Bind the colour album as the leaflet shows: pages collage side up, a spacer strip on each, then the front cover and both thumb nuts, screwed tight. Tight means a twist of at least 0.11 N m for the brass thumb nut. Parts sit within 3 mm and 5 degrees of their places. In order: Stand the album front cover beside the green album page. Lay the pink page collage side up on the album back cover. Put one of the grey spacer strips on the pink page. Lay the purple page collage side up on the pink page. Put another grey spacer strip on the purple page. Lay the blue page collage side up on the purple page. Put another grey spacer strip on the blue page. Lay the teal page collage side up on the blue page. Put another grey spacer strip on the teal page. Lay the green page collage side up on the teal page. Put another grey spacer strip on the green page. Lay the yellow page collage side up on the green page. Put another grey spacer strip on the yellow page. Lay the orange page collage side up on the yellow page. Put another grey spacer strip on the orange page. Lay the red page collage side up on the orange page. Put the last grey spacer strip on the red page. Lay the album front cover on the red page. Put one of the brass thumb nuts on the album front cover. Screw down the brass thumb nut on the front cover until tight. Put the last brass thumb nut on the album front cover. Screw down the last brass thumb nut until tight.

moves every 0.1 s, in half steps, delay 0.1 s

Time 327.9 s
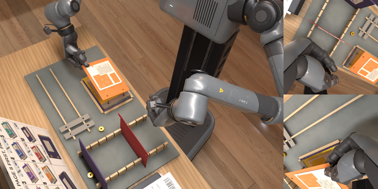C556 R458748447576527441470595505000t516541623i524553624m506552623r486543556e465680554 L519711386470536588505408539005t517464624i524442624m506442624r486442621e623693371

R498524499513500485500
R500516500509500489500
R500508500506500494500
hold
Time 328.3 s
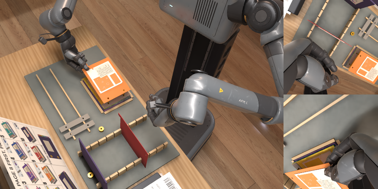C556 R458753447579522443483597515000t516541623i524553624m506552623r486543556e462685548 L519711386470536588505408539005t517464624i524442624m506442624r486442621e623693371

hold
R500502500
R500504500499500502500
R502506501500500504500
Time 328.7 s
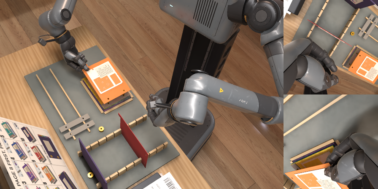C556 R458753447579523444483597515000t516541623i524553624m506552623r486543556e462686548 L519711386470536588505408539005t517464624i524442624m506442624r486442621e623693371

R502506501
R502506501501502503500
R502504501501502503500
R502502501
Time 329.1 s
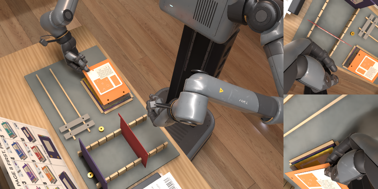C556 R458755447578525443480597516000t516541623i524553624m506552623r486543556e463685549 L519711386470536588505408539005t517464624i524442624m506442624r486442621e623693371

hold
hold
R500502500
Rt507531483m500488493
R500504500
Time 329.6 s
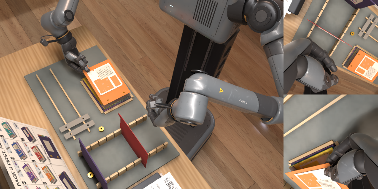C556 R458755447578525443480597516000t517541623i524553624m506552623r486543556e463685549 L519711386470536588505408539005t517464624i524442624m506442624r486442621e623693371

R500506500
R502506501
R502506501
R500506500
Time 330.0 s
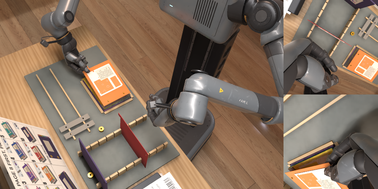C556 R459757447578525443480597516000t517542623i524553624m506553623r486543556e463686549 L519711386470536588505408539005t517464624i524442624m506442624r486442621e623693371

R500506500
R500504500
R500502500
hold
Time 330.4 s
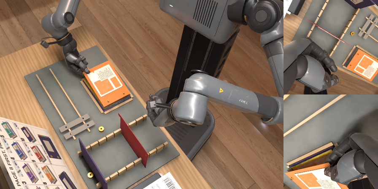C556 R458758447578525443480597516000t517542623i524553624m506553623r486543556e463687548 L519711386470536588505408539005t517464624i524442624m506442624r486442621e623693371

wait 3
R500500500501498503500
R501500498502498504500
R501498498504500505500
hold
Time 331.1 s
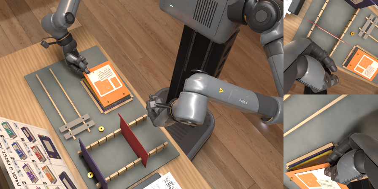C556 R458758447578527444479596517000t517542623i524553624m506553623r486543556e462687548 L519711386470536588505408539005t517464624i524442624m506442624r486442621e623693371

R499500502503500502500
hold
R500500500
hold
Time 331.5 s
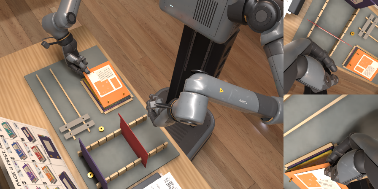C556 R458758447578530445477595519000t517542623i524553624m506553623r486543556e462686548 L519711386470536588505408539005t517464624i524442624m506442624r486442621e623693371

hold
Rt503516493i499491496m500494497
Rt499500500i500499500m500499500
Rt500499500i500501500m500501500
Rt500499500i500502500m500502500
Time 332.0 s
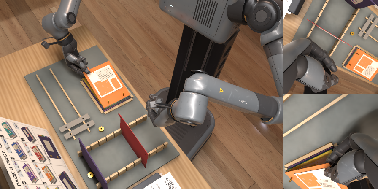C556 R458758447578530445477595519000t516540623i524554624m506553624r486543556e462686548 L519711386470536588505408539005t517464624i524442624m506442624r486442621e623693371

Rt500499500i500502500m500502500
Rt500498500i500503500m500503500
Rt500494500i501506500m500506500r500499504
Rt500494500r500497506
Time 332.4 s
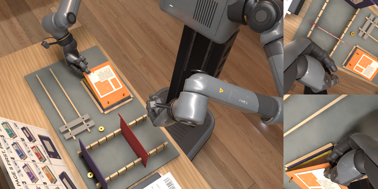C556 R458758447578530445477595519002t517538623i524557624m506556624r486543556e462686548 L519711386470536588505408539005t517464624i524442624m506442624r486442621e623693371

Rt500495500m500504500r500498507
Rt500497501m500502501r500499506
Rr500500504
Rr500500503
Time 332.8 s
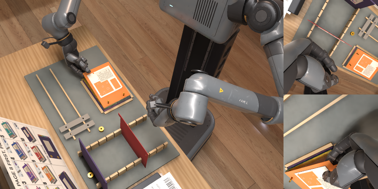C556 R458758447578530445477595519013t516532623i525562624m506562624r487540565e462686548 L519711386470536588505408539005t517464624i524442624m506442624r486442621e623693371

hold
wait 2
R500500500501500503500
R500500500504500505500
R500500500505500507500
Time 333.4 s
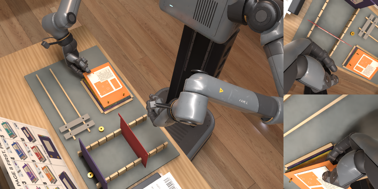C556 R458758447577531445476595519014t516531624i525562624m506562625r487540567e462685548 L519711386470536588505408539005t517464624i524442624m506442624r486442621e623693371

R500500500506500510500
R500500500507500511500
R500500500507500511500
R500500500507500511500
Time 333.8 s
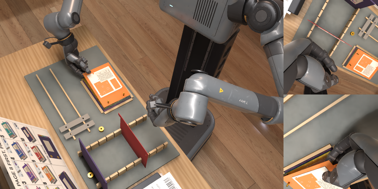C556 R458758447575539447469592524014t516531624i525562624m506562625r487540567e461683548 L519711386470536588505408539005t517464624i524442624m506442624r486442621e623693371

R500502500507500511500
R502502501509500512500
R501502503509500512500
R499500502507500511500
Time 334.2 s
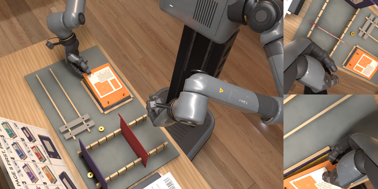C556 R458759448571549449461587530014t516531624i525562624m506562625r487540567e460682547 L519711386470536588505408539005t517464624i524442624m506442624r486442621e623693371

R498500503507500508500
R496500507
R492500509501500503500
R490502513
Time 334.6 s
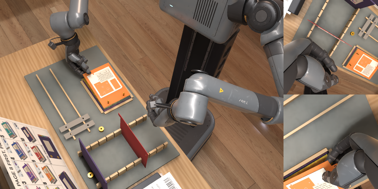C556 R457759449568554451457584533014t516531624i525562624m506562625r487540567e459680547 L519711386470536588505408539005t517464624i524442624m506442624r486442621e623693371

R489502515
R489504515
R490504513
R489504512
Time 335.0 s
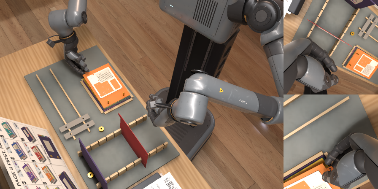C556 R455760451568555451456584533014t516531624i525562624m506562625r487540567e460679548 L519711386470536588505408539005t517464624i524442624m506442624r486442621e623693371

R489506512
R489508512
R490506513
R488496516
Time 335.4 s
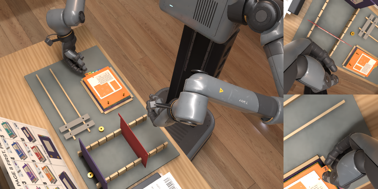C556 R453761454568555451456584533014t516531624i525562624m506562625r487540567e460678549 L519711386470536588505408539005t517464624i524442624m506442624r486442621e623693371

R485488519e497472505
R487486515
R490486510
R494490506
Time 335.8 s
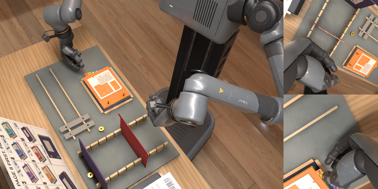C556 R450759458568555451456584533014t516531624i525562624m506562625r487540567e460672550 L519711386470536588505408539005t517464624i524442624m506442624r486442621e623693371

hold
hold
hold
R499500497499496502500t500495500i500505501m500505500
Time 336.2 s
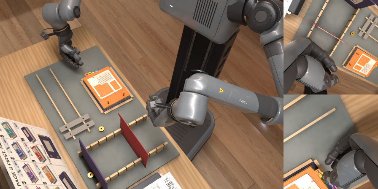C556 R449758458568555451456584533014t516531624i525562624m506562625r487540567e460672551 L519711386470536588505408539005t517464624i524442624m506442624r486442621e623693371

R499500493498490503500t500491500i501509501m500509500
R500498484494482506500i501508500
R499496477490476510500
R499494474489472512500
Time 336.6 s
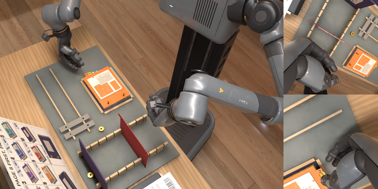C556 R449758456571556456450583526030t516523624i526570625m506570625r487540567e459674550 L519711386470536588505408539005t517464624i524442624m506442624r486442621e623693371

R500492472489470512500
R500492472487470511500
R500494472487470511500
R500494472489470512500
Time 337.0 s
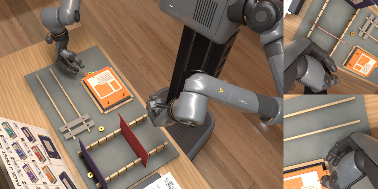C556 R449756450575559469439579503032t516523624i526571625m506571625r487540567e458678546 L519711386470536588505408539005t517464624i524442624m506442624r486442621e623693371

R500492472489470512500
R501492473489470512500
R501492473489470512500
R501492473486470513500
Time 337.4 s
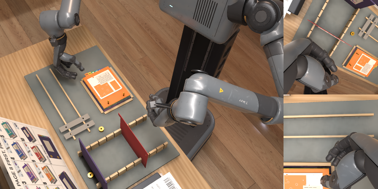C556 R449755444575564481434573482032t516523624i526571625m506571625r487540567e457682543 L519711386470536588505408539005t517464624i524442624m506442624r486442621e623693371

R501492473487470511500
R500492472489470512500
R500492472489470512500
R502492471487470511500
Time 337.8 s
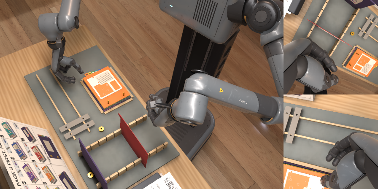C556 R450753439572569492434564460032t516523624i526571625m506571625r487540567e455685539 L519711386470536588505408539005t517464624i524442624m506442624r486442621e623693371

R502492471487470511500
R501492473488470514500
R502494476488470514500
R503492474487470511500
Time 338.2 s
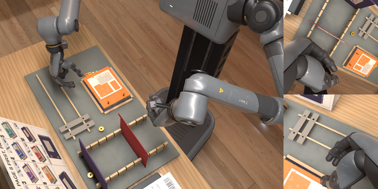C556 R450752433566575502441553440032t516523624i526571625m506571625r487540567e454687535 L519711386470536588505408539005t517464624i524442624m506442624r486442621e623693371

R502492471487470511500
R502494471489470512500
R502498471489470512500
R503502474489470512500
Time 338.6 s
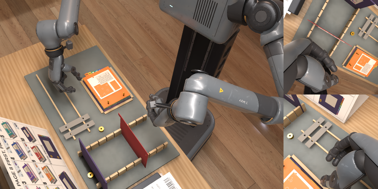C556 R450751428559580508451544425032t516523624i526571625m506571625r487540567e453689531 L519711386470536588505408539005t517464624i524442624m506442624r486442621e623693371

R503506474489470512500
R501506473487470511500
R503508474487470511500
R502508476489470512500
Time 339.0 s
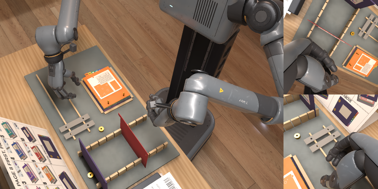C556 R450753422548587514469531410032t516523624i526571625m506571625r487540567e452693525 L519711386470536588505408539005t517464624i524442624m506442624r486442621e623693371

R502506476489470512500
R503506474487470511500
R503508474487470511500
R502508476488470514500
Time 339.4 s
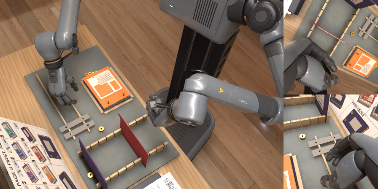C556 R450754417539591515485522404032t516523624i526571625m506571625r487540567e452694521 L519711386470536588505408539005t517464624i524442624m506442624r486442621e623693371

R502508476488470514500
R503506474489470512500
R502508476489470512500
R504508477487470511500
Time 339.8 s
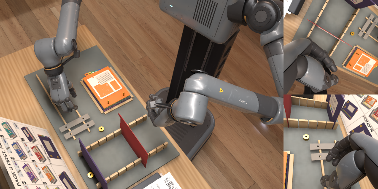C556 R450757411524596514509512401032t516523624i526571625m506571625r487540567e452697515 L519711386470536588505408539005t517464624i524442624m506442624r486442621e623693371

R504508477487470511500
R505506475489470512500
R502508476489470512500
R502508476487470511500
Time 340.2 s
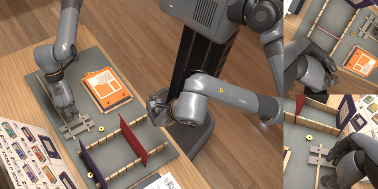C556 R451759406513599510531505405032t516523624i526571625m506571625r487540567e452698509 L519711386470536588505408539005t517464624i524442624m506442624r486442621e623693371

R502508476487470511500
R502510476489470512500
R501510478489472512500
R503512483491478508500
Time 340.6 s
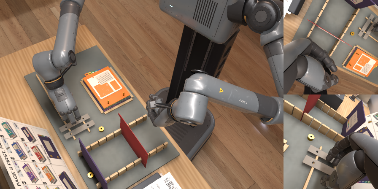C556 R451761400504600503551500414032t516523624i526571625m506571625r487540567e452700504 L519711386470536588505408539005t517464624i524442624m506442624r486442621e623693371

R501512489494486506500
R503516495
R500518500499498502500
R499516502
